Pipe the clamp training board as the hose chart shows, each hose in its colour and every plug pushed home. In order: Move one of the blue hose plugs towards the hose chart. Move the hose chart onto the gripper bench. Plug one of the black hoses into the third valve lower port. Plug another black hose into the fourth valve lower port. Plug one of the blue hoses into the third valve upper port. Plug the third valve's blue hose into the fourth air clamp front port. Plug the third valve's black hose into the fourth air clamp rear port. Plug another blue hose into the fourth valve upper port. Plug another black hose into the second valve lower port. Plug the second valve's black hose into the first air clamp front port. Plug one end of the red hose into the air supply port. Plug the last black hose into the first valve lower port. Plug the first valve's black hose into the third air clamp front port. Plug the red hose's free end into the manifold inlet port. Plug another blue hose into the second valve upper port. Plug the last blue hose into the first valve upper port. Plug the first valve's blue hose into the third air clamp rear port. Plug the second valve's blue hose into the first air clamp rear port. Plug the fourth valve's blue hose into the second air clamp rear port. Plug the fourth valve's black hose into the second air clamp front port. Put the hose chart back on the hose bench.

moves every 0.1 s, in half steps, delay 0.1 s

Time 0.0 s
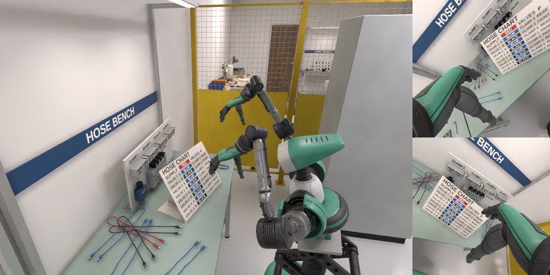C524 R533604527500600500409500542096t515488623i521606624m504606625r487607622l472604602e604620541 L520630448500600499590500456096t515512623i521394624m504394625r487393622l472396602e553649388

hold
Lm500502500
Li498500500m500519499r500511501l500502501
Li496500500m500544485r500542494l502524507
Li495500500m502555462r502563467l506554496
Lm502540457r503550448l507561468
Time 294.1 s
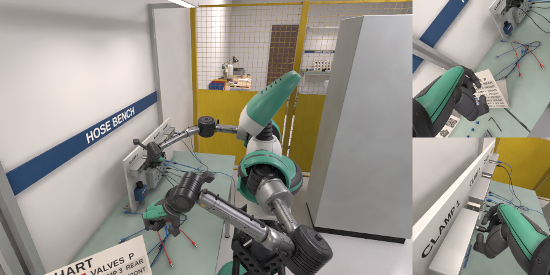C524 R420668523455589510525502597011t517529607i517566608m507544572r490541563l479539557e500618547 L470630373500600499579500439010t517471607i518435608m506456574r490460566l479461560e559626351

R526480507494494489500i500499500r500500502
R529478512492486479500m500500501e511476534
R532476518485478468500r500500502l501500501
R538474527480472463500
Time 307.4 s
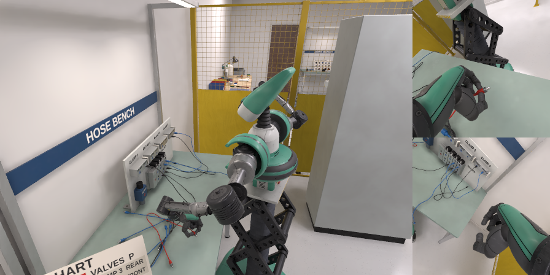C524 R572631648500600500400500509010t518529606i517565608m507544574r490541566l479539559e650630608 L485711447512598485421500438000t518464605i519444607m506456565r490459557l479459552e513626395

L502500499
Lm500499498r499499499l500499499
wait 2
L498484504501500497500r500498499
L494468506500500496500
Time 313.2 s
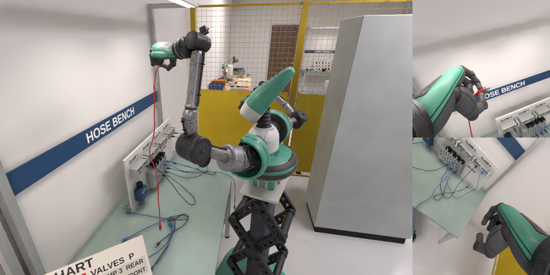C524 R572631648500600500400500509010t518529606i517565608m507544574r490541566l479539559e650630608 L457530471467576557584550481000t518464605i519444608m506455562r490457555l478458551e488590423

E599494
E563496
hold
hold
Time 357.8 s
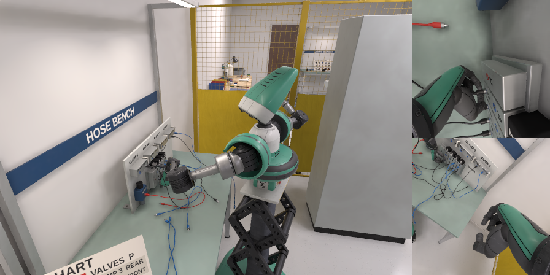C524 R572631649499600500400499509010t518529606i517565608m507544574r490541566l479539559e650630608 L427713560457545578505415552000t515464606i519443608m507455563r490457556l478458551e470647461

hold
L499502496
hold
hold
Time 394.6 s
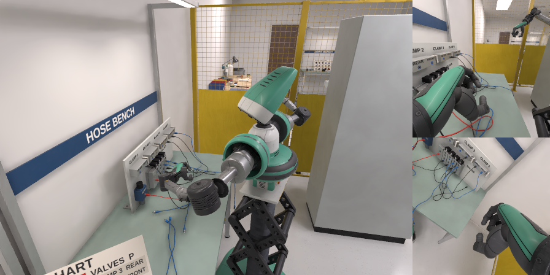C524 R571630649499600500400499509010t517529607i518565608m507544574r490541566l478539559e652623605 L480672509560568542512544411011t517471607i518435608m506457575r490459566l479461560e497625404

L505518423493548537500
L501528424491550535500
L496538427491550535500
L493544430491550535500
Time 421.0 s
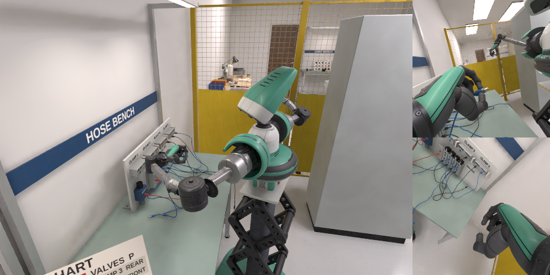C524 R571630649499600500400499509010t517529607i518565608m507544574r490541566l478539559e652623605 L474649519563568538479562425001t518465605i520443608m507455563r490457555l478458550e482629418

L497530567485532542500t502486493i501514491e443498587
L493538558485530542500t503485491i501516489e451494587
L489544551485530544500t503483490i502517488e460494583
L484546546485530544500t503482490
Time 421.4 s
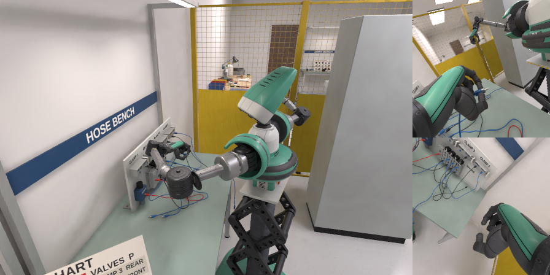C524 R571630649499600500400499509010t517529607i518565608m507544574r490541566l478539559e652624605 L473656531547587517446544428000t518464605i519444607m507455563r490457556l478458550e471628436

L483544541485530544500
L484544539487532542500
L485542535489534543500
L484542531490534541500
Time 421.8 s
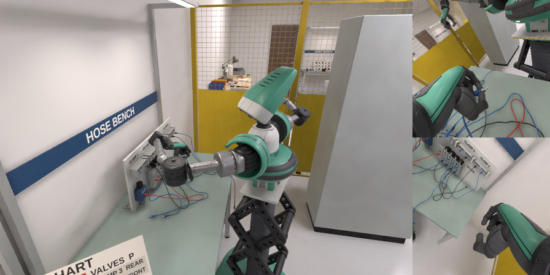C524 R571630649499600500400499509010t517529607i518565608m507544574r490541566l478539559e652624605 L469666539521598500421517441000t519464605i519444607m507455563r490457556l478458550e467626452

L481540526492536541500
L479540526494538540500
L481538524495540536500
L482534522495542534500
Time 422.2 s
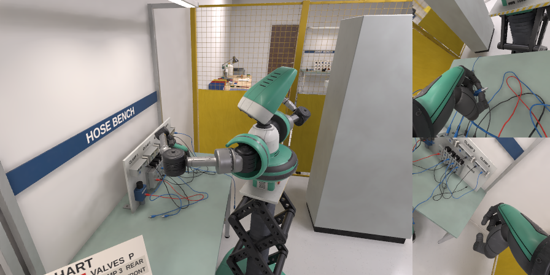C524 R571630649499600500400499509010t517529607i518565608m507544574r490541566l478539559e652624605 L464675545492599493408490463000t519464605i519444607m507455563r490457556l478458550e466624464

L482532520496544532500
L481532520496546530500
L481532518496546530500t502484492i503516490
L481530518499546529500t502486493i503514491
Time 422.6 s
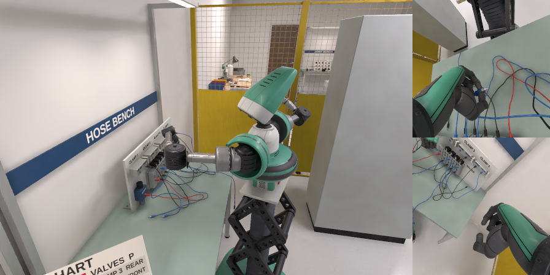C524 R571630649499600500400499509010t517529607i518565608m507544574r490541566l478539559e652624605 L459682549469595496405469494000t519464605i519444607m507455563r490457556l478458550e466624473

L481530516500548525500i503515490
L478530513498550522500
L476530513497550520500t502490496i502511494m500499499r500500499
L476528513497550520500t501493497i501508495
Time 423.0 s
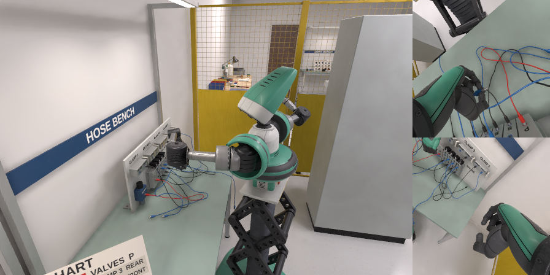C524 R571630649499600500400499509010t517529607i518565608m507544574r490541566l478539559e652624605 L455688552454588509415453526000t519464605i519443607m507455563r490457556l478458550e467624478

L478528513496552517500
L477526511496552517500t501492496i499509494m500501500
L475524510496552516500i501508495
L473524510494552515500e502496507
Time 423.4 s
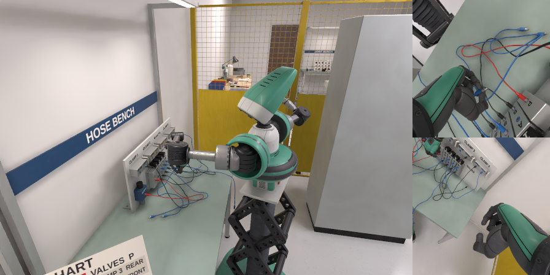C524 R571630649499600500400499509010t517529607i518565608m507544574r490541566l478539559e652624605 L449694555449583525437445554001t518465606i519443607m507455562r490457555l478458550e468625481

L471524509492552515500t501492497e503496513
L469522509492550515500t501491496i502509495m500500501
L469518509492550515500t501489495i502511494r500500501
L465516508490552514500t501490495i502510494
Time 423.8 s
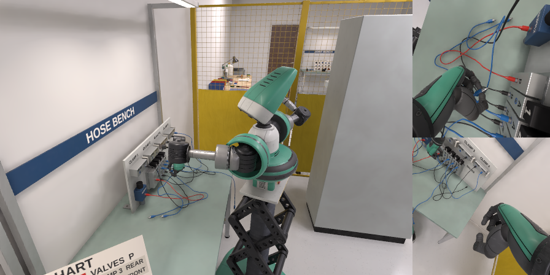C524 R571630649499600500400499509010t517529607i518565608m507544574r490541566l478539559e652623605 L443699558453579539467443575001t518465606i519443607m507455562r490457555l478458550e468624482

L461512509490550514500t502491496i502509495
L461508507490544514500t501492497i501508496
L467504506491538512500t501491496i502509495
L475502502494530509500t501489495i502511494
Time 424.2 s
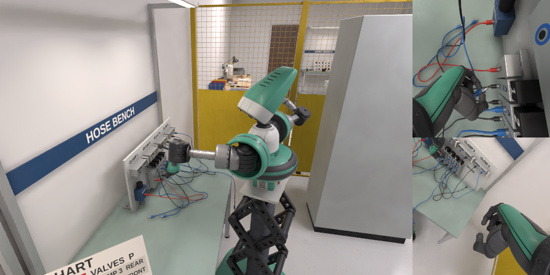C524 R571630649499600500400499509010t517529607i518565608m507544574r490541566l478539559e652623605 L436701559460578548499448585001t519465606i519443607m507455563r490457556l478458550e468624483

L483500502497520505500t501492496i502508495r500500499
L490500499497510503500
hold
hold
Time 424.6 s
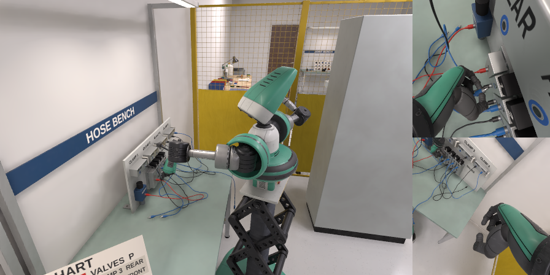C524 R571630649499600500400499509010t517529607i518565608m507544574r490541566l478539559e652623605 L432701560464578550512450586001t518465606i519443607m507455563r490457555l478458550e468624483

hold
hold
hold
hold
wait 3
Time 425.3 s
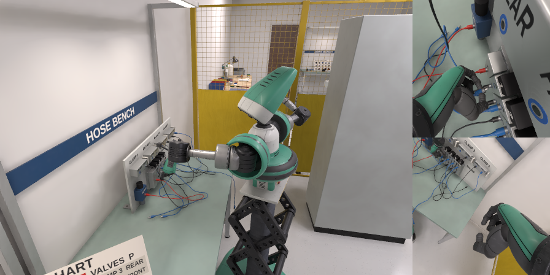C524 R571630649499600500400499509010t517529607i518565608m507544574r490541566l478539559e652623605 L432701560463578550512450586001t518465606i520443607m507455563r490457555l478458550e468624483

hold
hold
hold
hold
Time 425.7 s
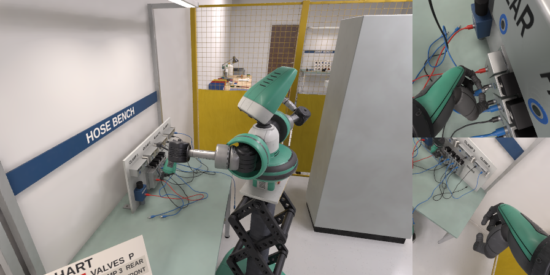C524 R571630649499600500400499509010t517529607i518565608m507544574r490541566l478539559e652623605 L432701560463578550512450586001t518465606i520443607m507455563r490457555l478458550e468624483

L494500500
L487500501
L484500500
L485500500
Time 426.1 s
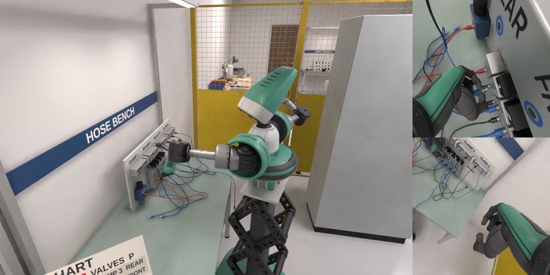C524 R571630649499600500400499509010t517529607i518565608m507544574r490541566l478539559e652623605 L431701560463578550512450586001t518465606i520443607m507455563r490457555l478458550e468624483

L490500499
L494500500
L494498500
L493498502
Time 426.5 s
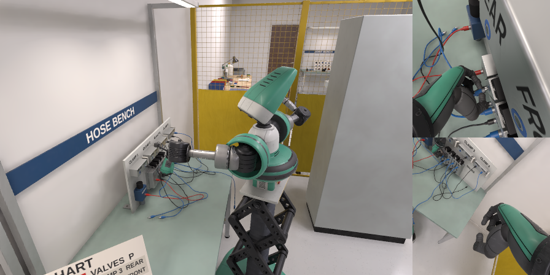C524 R571630649499600500400499509010t517529607i518565608m507544574r490541566l478539559e652623605 L429702560463578550512450586001t518465606i520443607m507455563r490457555l478458550e469625483

L492496500
L492494498t502491496
L495492497t502489494i501510494
L495492497t503487493i502512493
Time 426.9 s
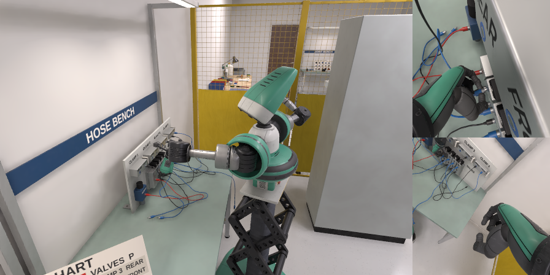C524 R572630649499600500400499509010t517529607i518565608m507544574r490541566l478539559e652623605 L428701560463578550512450586001t518465606i519443607m507455563r490457555l478458550e468624483

L495494497t503485492i503514492
L493494496t503483491i503515491
L493494496t503481489i504517489
L495494497501500502500
